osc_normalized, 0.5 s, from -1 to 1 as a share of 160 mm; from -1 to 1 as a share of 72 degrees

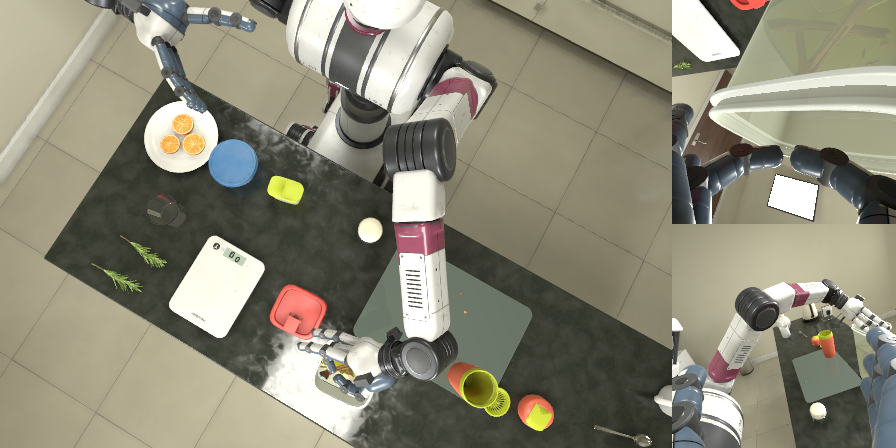R 374 -126 521, 12 99 -7, 97 -13 -23, 126, tips 0 -75 145, 23 74 147, 0 74 147, -23 74 147. L 729 283 282, 56 -45 -69, 47 86 -19, 5, tips 0 14 130, 23 -79 145, 0 -8 131, -23 -79 145. Camera 590 212 1192, -13 -7 -99, -50 87 0

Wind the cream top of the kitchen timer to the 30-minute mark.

[0.000, 0.000, 0.000, 0.000, 0.000, 0.000, -1.00, 0.000, 0.000, 0.000, 0.000, 0.000, 0.000, 0.000, 0.000, 0.000, 0.000, 0.000, 0.000, 0.000, 0.000, 0.000, 0.000, 0.000, 0.000, 0.52, 0.000, 0.053, -0.006, 0.000, -0.133, -0.090, 0.000, -0.078, 0.000, 0.000, -0.133, -0.090]
